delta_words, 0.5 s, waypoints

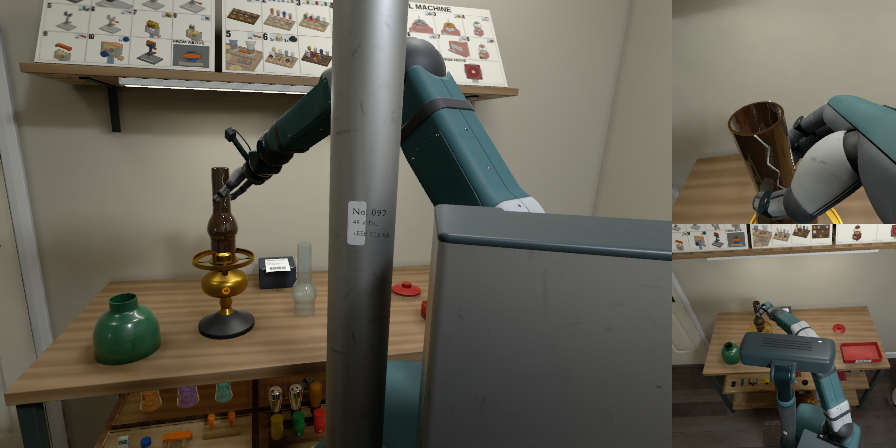R -273 156 928, -76 64 9, 13 3 99, 37, tips 15 17 124, 21 68 126, 4 69 125. Camera 504, 1 23 97, 100 -2 0

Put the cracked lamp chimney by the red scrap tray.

R up 13 near 1 tipaway 0 close 15t501513498i500490498m500497499
